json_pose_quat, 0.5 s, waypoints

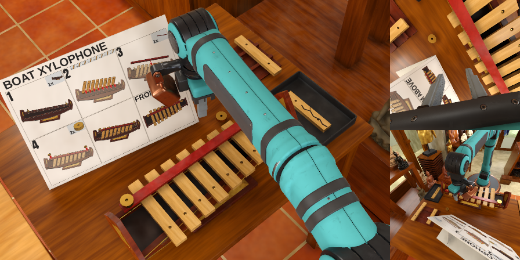R 821 -26 181, 0 0 -100, -98 20 0, 42. Camera 160 292 1140, 52 -24 -82, -49 -87 -5
{"arm": {"position": [0.821, -0.026, 0.181], "rotation": [0.000, -0.633, 0.774, 0.002], "gripper": 0.042}}

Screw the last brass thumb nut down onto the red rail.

{"arm": {"position": [0.862, -0.110, 0.152], "rotation": [0.000, -0.756, 0.655, 0.003]}}
